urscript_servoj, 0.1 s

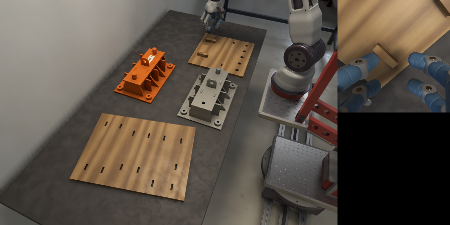R joints 24 22 108 0 50 -71, 760 -205 124, 0 0 -100, 68 73 0, 34, tips 19 -25 147, 18 25 147, -18 25 147, -18 -25 147. Torso joints 380. Base. Camera 462 1039 840, 27 -60 -75, -91 -41 0
servoj([0.4153, 0.3869, 1.8858, 0.0043, 0.8708, -1.2383])
rq_move(186)
set_thumb([0.019, -0.025, 0.147])
set_index([0.018, 0.025, 0.147])
set_middle([-0.018, 0.025, 0.147])
set_ring([-0.018, -0.025, 0.147])
set_torso([0.380])
set_base([0.000, 0.000, 0.0000])

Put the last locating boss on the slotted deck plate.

servoj([0.4865, 0.4809, 1.7659, -0.0030, 0.8900, -1.2613])
rq_move(185)
set_thumb([0.019, -0.026, 0.147])
set_index([0.018, 0.026, 0.147])
set_middle([-0.018, 0.024, 0.147])
set_base([0.000, 0.000, 0.0001])
